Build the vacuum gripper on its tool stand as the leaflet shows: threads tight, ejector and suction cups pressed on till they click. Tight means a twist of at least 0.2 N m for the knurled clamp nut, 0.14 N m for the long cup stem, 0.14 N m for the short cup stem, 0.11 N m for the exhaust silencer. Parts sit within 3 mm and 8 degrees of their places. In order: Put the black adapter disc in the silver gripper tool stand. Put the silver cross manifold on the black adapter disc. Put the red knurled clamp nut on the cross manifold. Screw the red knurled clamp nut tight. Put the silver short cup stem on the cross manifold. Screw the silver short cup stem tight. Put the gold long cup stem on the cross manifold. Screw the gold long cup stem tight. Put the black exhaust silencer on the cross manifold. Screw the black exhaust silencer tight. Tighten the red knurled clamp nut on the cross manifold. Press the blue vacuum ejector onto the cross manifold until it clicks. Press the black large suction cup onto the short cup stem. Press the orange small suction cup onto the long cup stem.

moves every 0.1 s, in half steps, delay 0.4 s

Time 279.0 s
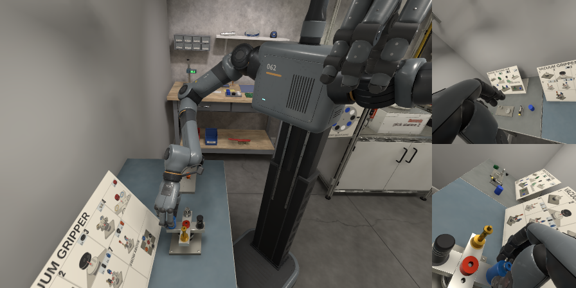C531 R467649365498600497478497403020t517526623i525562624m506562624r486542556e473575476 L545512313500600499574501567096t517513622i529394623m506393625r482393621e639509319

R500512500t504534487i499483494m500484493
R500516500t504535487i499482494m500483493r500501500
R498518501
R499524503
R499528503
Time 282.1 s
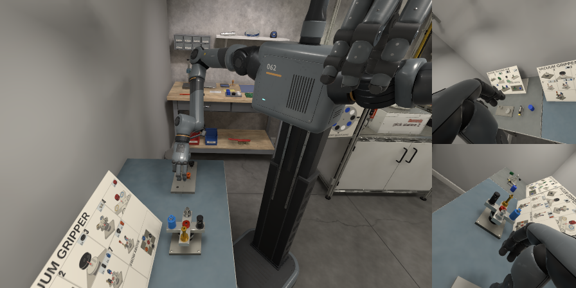C531 R470646426498600498493498400045t516516623i526578625m506578625r487540566e484540517 L545512313500600500574501567096t517513622i529394623m506393625r482393621e639509319

R505536605502494499500
R504538579502496499500
R501534545
R499528517
R499516503
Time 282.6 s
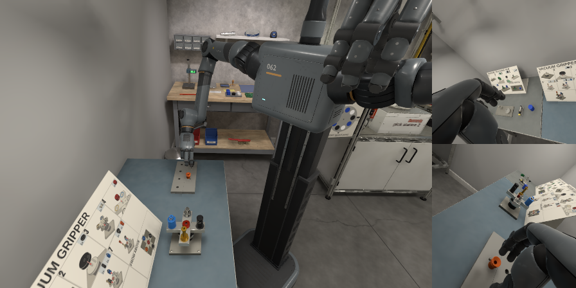C531 R473653461499600499503499400046t516516623i526578625m506578625r487540566e496532526 L545511314500600500574501567096t517513622i529394623m506393625r482393621e639509319

hold
hold
R502500499500498500500
hold
hold
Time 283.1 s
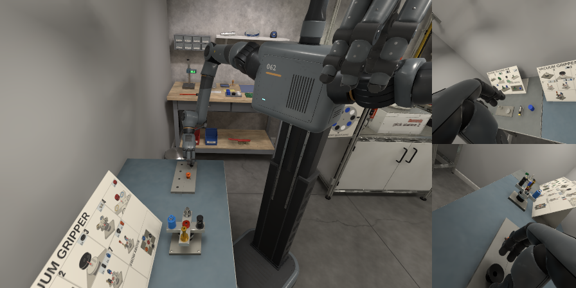C531 R473661472499600500504500400046t516516623i526578625m506578625r487540566e499537528 L545511314500600499574501567096t517513622i529394623m506393625r482393621e639509319

R500512500t500502500i500497500m500497500
R499524498t501503500i500499500m500499500
R497526499t501509499i500496500m500496499r500500498
R500520500t500504500i500496500m500496500r500500501
R501512502t500503500i500495500m500495500r500500501
